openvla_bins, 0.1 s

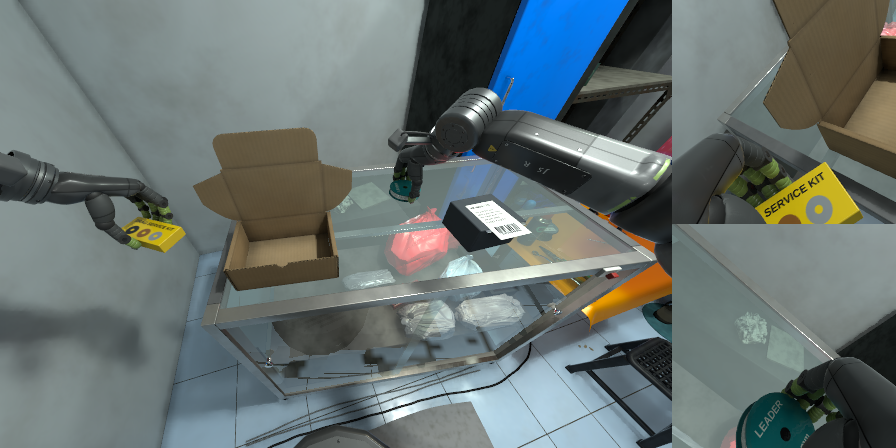R 171 -84 551, 3 72 69, -20 -67 71, 62, tips 15 13 124, 20 94 127, 4 86 125, -12 87 122, -28 89 109. L -345 11 417, 19 77 61, -39 63 -68, 44, tips 15 -14 125, 21 -74 125, 4 -73 125, -13 -73 122, -28 -71 109. Base. Head 8 32. Camera 426, -3 -72 -69

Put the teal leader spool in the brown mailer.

127 128 125 128 127 128 126 128 128 128 128 128 128 128 128 128 128 128 128 128 128 128 134 128 128 128 123 123 79 128 128 128 128 128 128 128 128 128 128 129 128 128 128 128 128 128 128 128 128
